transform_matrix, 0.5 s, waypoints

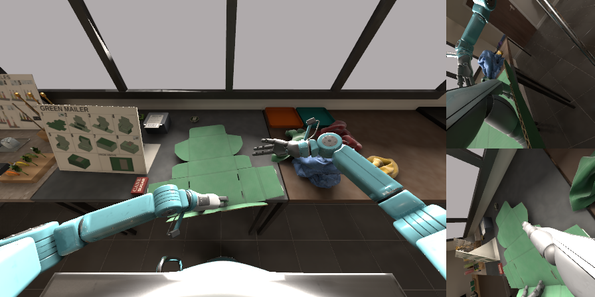R 487 -137 1031, -16 98 11, 53 18 -83, 30, tips 55 104 74, 27 144 97, 4 154 102. L 333 48 861, 24 0 -97, -19 98 -5, 96, tips 15 12 123, 21 -105 124, 4 -107 125. Base. Head 0 49. Camera 118 0 1452, 66 0 -75, 0 -100 0
right matrix: 0.832 0.531 -0.159 0.487 0.073 0.179 0.981 -0.137 0.550 -0.828 0.110 1.031; gripper: 0.030; thumb: 0.055 0.104 0.074; index: 0.027 0.144 0.097; middle: 0.004 0.154 0.102
left matrix: -0.952 -0.193 0.239 0.333 -0.199 0.980 0.000 0.048 -0.234 -0.048 -0.971 0.861; gripper: 0.096; thumb: 0.015 0.012 0.123; index: 0.021 -0.105 0.124; middle: 0.004 -0.107 0.125
base: 0.000 0.000 0.000
head: 0.002 0.850

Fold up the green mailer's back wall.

right matrix: 0.969 0.245 -0.042 0.530 -0.003 0.181 0.983 -0.142 0.249 -0.952 0.176 1.020
left matrix: -0.932 -0.188 0.310 0.332 -0.198 0.980 0.000 0.049 -0.304 -0.061 -0.951 0.857; thumb: 0.015 0.016 0.120; index: 0.022 -0.099 0.126; middle: 0.004 -0.107 0.126
head: 0.004 0.849
